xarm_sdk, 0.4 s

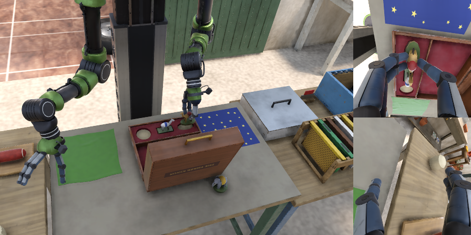R 499 -468 114, 68 -36 -64, 26 -70 66, 126, tips 0 -75 146, 12 74 147, -12 74 147. L 313 120 102, 0 -4 -100, 100 2 0, 17, tips 0 18 145, 12 -16 147, -12 -16 147. Base. Camera 1124 -291 985, -65 28 -71, 32 94 9
right.set_servo_cartesian([498.7, -468.4, 113.7, 134.2, -22.6, 41.8])
right.set_gripper_position(850)
right.move_thumb(0.0, -74.9, 145.6)
right.move_index(11.5, 73.7, 146.7)
right.move_middle(-11.5, 73.7, 146.7)
left.set_servo_cartesian([312.7, 119.9, 102.0, -180.0, 2.0, 91.4])
left.set_gripper_position(112)
left.move_thumb(0.0, 17.7, 145.3)
left.move_index(11.5, -16.0, 146.7)
left.move_middle(-11.5, -15.9, 146.6)
base.move(0.0, 0.0, 0.0)

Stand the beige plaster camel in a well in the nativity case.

right.set_servo_cartesian([498.8, -468.5, 113.7, 134.2, -22.7, 41.8])
right.move_index(11.5, 73.6, 146.8)
right.move_middle(-11.5, 73.6, 146.8)
left.set_servo_cartesian([309.5, 114.1, 96.6, -179.9, 2.3, 90.0])
left.set_gripper_position(14)
left.move_thumb(0.0, 9.9, 142.7)
left.move_index(11.5, -9.0, 144.5)
left.move_middle(-11.5, -9.7, 144.6)
base.move(0.2, -0.1, 0.0)
